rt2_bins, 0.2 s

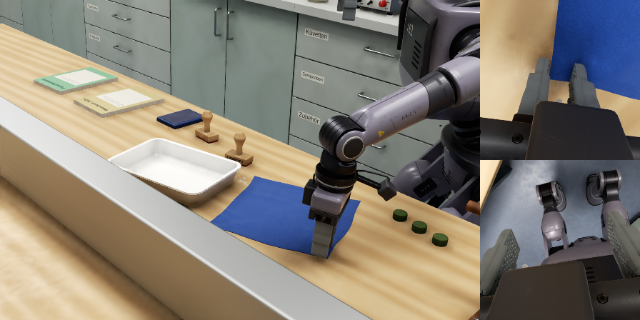R 335 65 322, 0 0 -100, 0 -100 0, 94. L 417 631 21, 6 -5 -100, -36 -93 2, 24. Camera 561 1562 610, 1 -91 -42, -100 -3 4

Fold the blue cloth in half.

0 128 128 128 128 128 128 0 128 128 127 128 128 128 190
